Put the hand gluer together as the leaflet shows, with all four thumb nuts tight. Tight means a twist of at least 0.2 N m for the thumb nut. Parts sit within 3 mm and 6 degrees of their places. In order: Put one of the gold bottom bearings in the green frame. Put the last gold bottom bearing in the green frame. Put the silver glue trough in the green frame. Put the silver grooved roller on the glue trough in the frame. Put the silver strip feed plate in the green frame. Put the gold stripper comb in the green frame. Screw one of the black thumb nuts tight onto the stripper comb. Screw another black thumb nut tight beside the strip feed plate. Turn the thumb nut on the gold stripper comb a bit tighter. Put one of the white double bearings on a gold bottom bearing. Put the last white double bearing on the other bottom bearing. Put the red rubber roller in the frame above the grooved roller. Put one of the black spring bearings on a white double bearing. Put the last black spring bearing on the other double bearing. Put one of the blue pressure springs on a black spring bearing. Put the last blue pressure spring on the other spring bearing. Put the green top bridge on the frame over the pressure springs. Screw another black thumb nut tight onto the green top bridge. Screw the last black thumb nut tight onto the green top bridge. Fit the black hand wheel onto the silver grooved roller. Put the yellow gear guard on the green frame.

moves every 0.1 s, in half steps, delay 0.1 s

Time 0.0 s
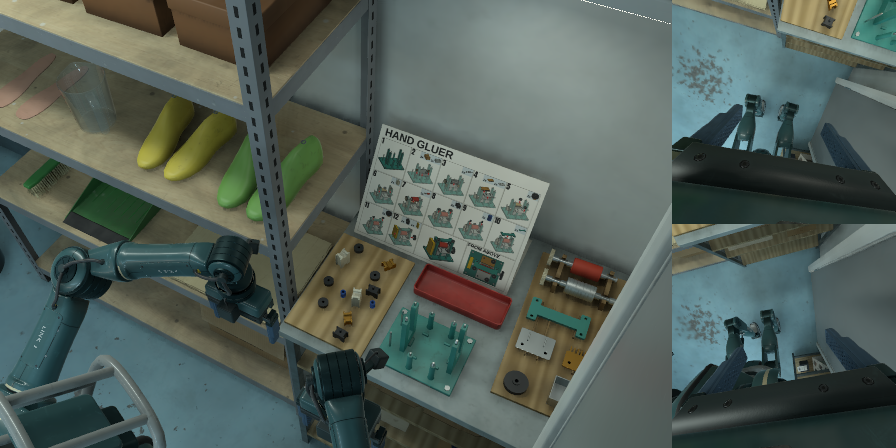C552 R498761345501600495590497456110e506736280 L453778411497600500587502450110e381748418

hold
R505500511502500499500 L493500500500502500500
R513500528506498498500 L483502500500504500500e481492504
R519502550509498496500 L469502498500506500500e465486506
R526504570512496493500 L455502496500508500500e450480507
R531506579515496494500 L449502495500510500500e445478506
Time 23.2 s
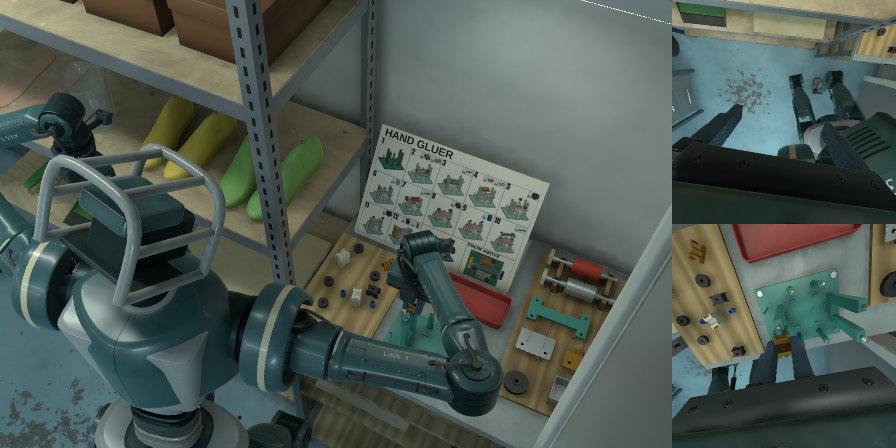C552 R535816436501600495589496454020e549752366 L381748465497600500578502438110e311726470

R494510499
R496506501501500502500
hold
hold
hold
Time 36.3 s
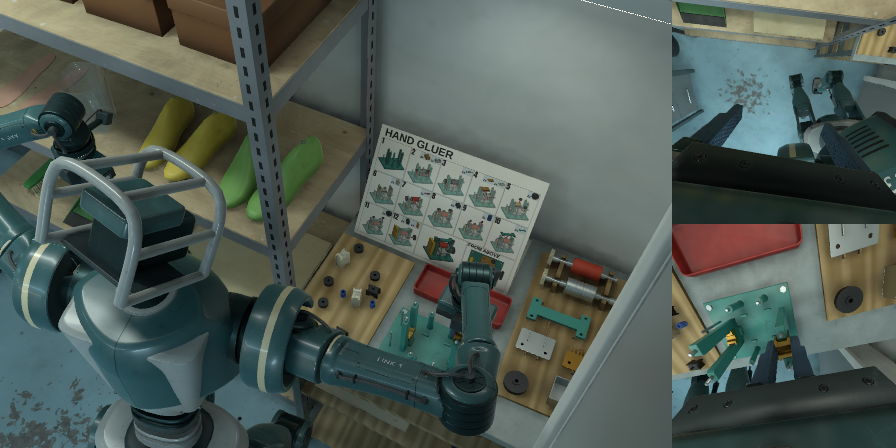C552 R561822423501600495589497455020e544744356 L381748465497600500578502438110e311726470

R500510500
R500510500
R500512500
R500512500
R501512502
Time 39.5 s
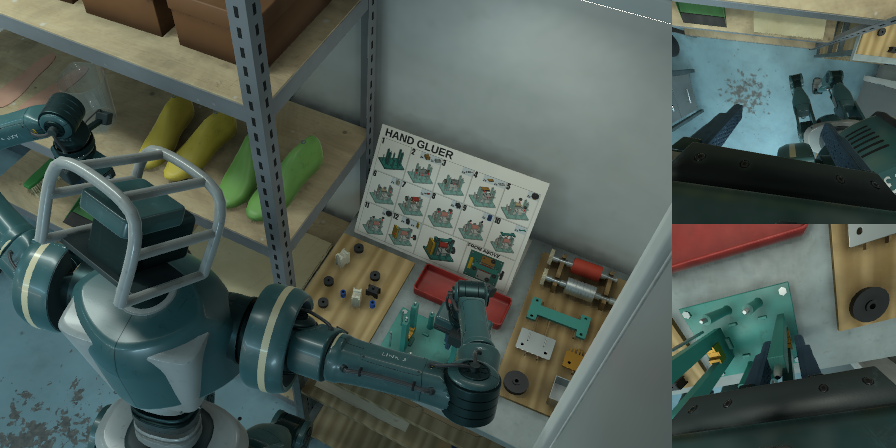C552 R561837423501600495589497455031e546748360 L381748465497600500578502438110e311726470

hold
R500484500500500500540
R500464500500500500540
R500442500500500500540
R500430500
R502428499e489490478
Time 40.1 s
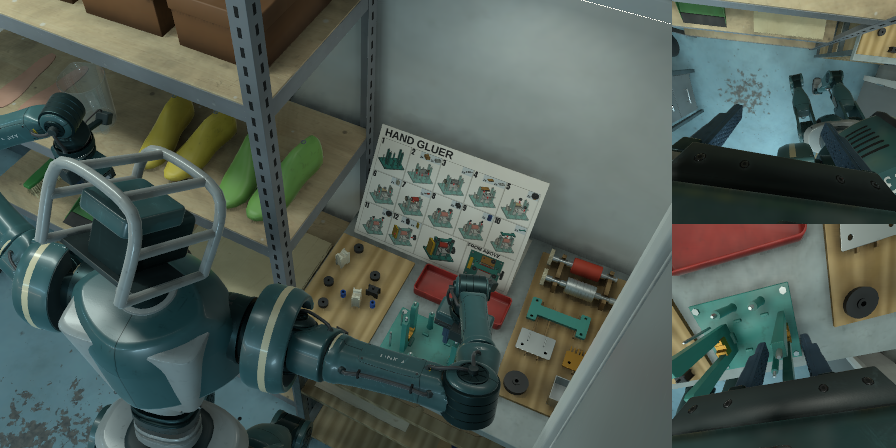C552 R561828423501600495589497455055e545745357 L381748465497600500578502438110e311726470

R506432498500504500500
R525444489500516500500
R540460480498528501500
R545482480498532501500
R540500483500534500500
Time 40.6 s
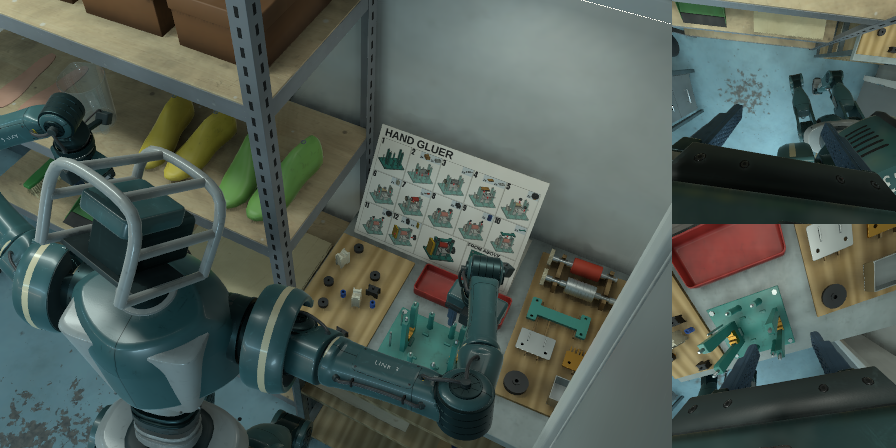C552 R567813419500600495580497440072e543743353 L381748465497600500578502438110e311726470

R538508484500534500500
R538506484500532500500
R538504484500532500500
R541504485500532500500
R539504486500532500500
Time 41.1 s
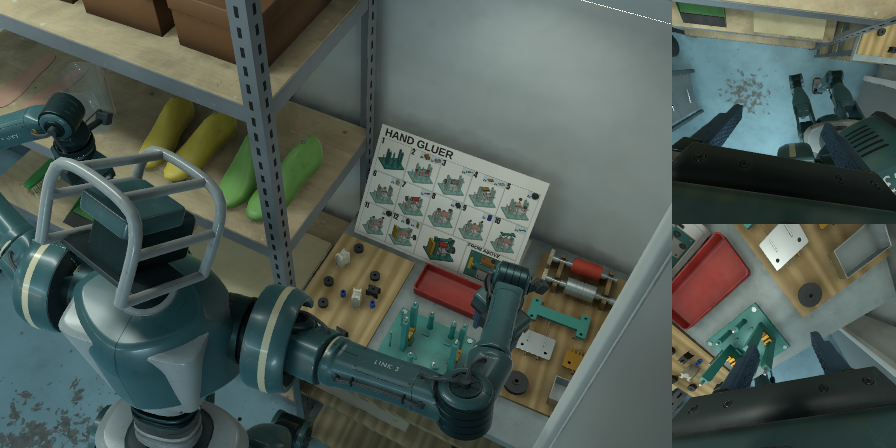C552 R577814415498600495558497418072e543743354 L381748465497600500578502438110e311726470

R538504484499532498500
R540502483499534498500
R540502483500534500500
R538504484500532500500
R539506486499532498500
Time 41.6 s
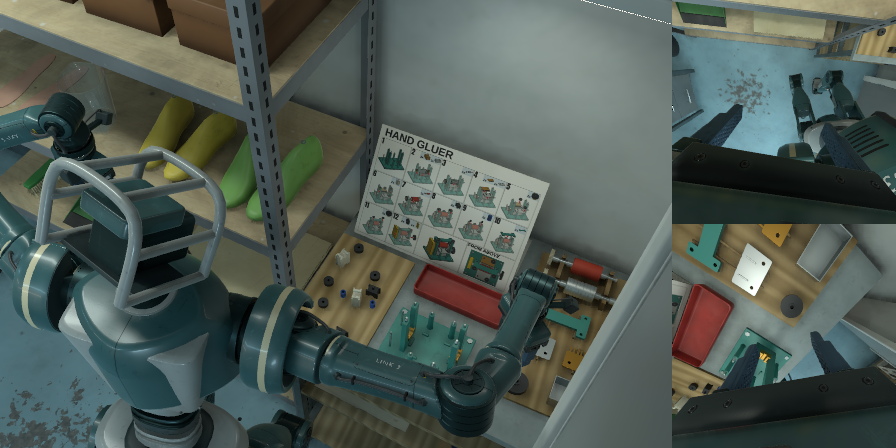C552 R586815411497600496532497405072e544744356 L381748465497600500578502438110e311727470

R541510485500532497500
R544514483502532499500
R545520480500532500500
R546526481500532500500
R547528483500532500500
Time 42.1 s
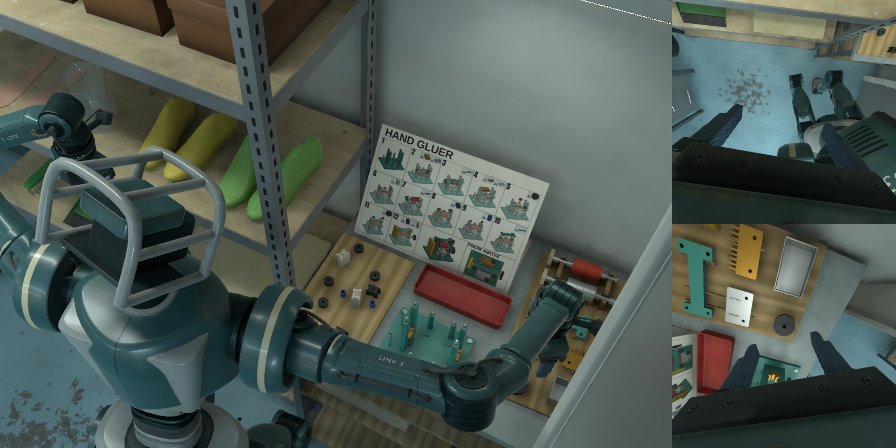C552 R596819407496600497502497400072e546747360 L381748465497600500578502438110e311727470

R547528483500534500500
R547526483499534498500
R547526483499532498500
R547526483499532498500
R544530483499530498500
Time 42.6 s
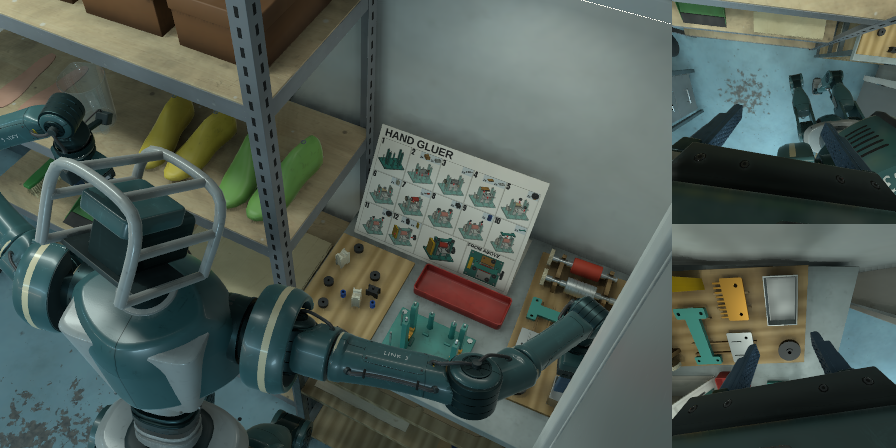C552 R608826403495600498471496404072e549756368 L381748465497600500578502438110e311727470

R531544488502520499500
R517558493502510499500e505526534
R509556496
R503544498
R500534497499500498500
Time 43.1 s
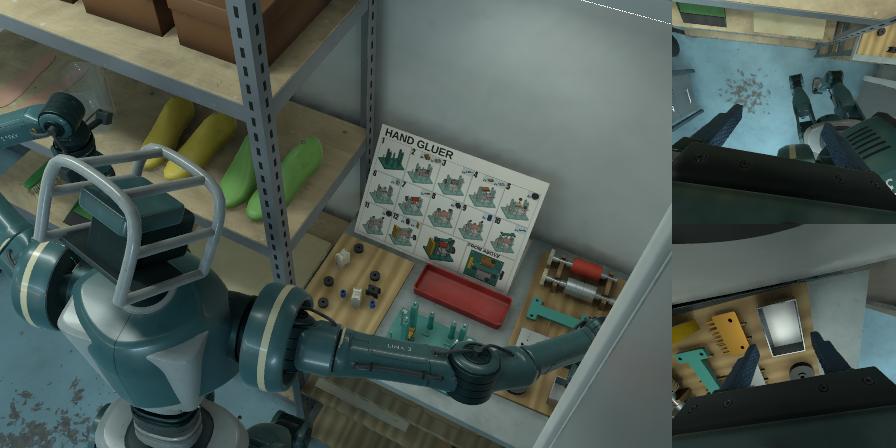C552 R614839401495600499458497409072e550763377 L381748465497600500578502438110e311726470

R502528499
R503528500
R500528500
R500516500
hold
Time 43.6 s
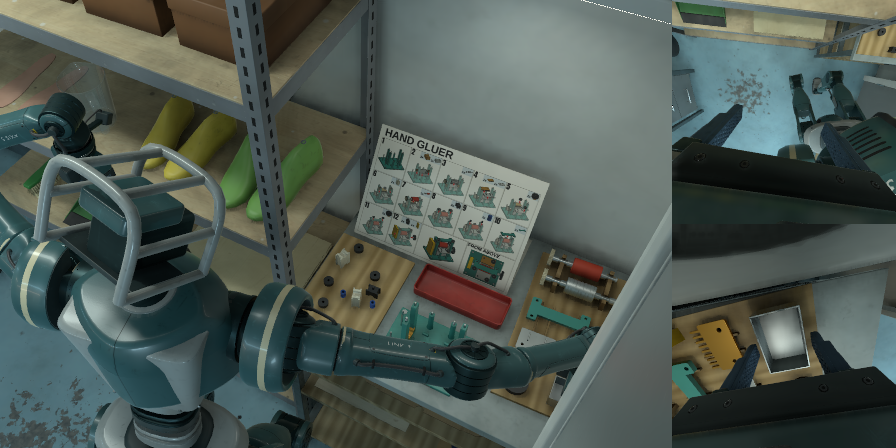C552 R614847400495600499458497409072e550767380 L381748465497600500578502438110e311726470

R500500500
hold
R500500500500500500496
hold
R500500500500500500496
